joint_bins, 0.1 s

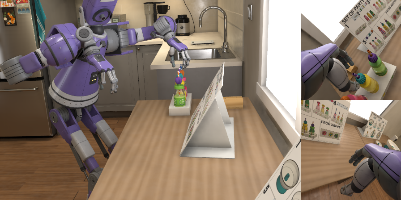R joints 71 79 -22 142 -113 96 -115, 405 -289 227, -1 0 -100, 97 -24 -1, 67, tips 15 6 125, 24 88 126, 7 88 125, -10 40 66. L joints 124 73 -80 139 69 -82 64, 431 214 224, 0 1 -100, -100 5 0, 47, tips 15 -16 124, 23 -78 126, 6 -78 125, -10 -40 66. Torso joints 394. Base. Camera 1312 -1229 548, -57 77 -28, 81 58 -6

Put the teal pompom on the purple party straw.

128 128 128 128 128 128 128 178 128 128 128 128 128 128 128 128 128 128 128 128 133 127 133 126 136 123 126 124 128 128 128 128 128 128 128 128 128 128 128 128 128 128 128 128
